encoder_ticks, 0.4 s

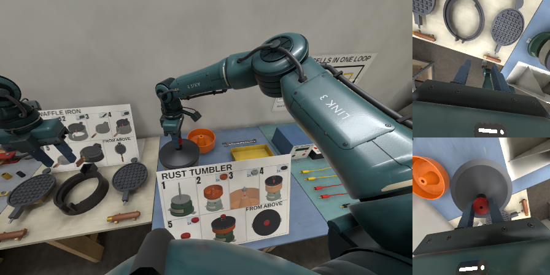R joints 107 3 -127 64 -56 67 158, 553 -33 224, 1 0 -100, -94 33 -1, 32. L joints 119 51 -123 93 -73 79 35, 493 303 290, 1 0 -100, -1 -100 0, 46. Torso joints 460. Base. Head -16 41. Camera 110 -23 616, 73 -21 -66, -27 -96 0
3267,2085,597,2774,1406,2815,3840,32,3397,2625,650,3102,1221,2951,2444,46,460,0,0,2048,1867,2514

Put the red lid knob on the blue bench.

3255,2093,620,2770,1383,2827,3685,0,3397,2624,650,3101,1221,2951,2444,46,460,0,0,2048,1867,2513
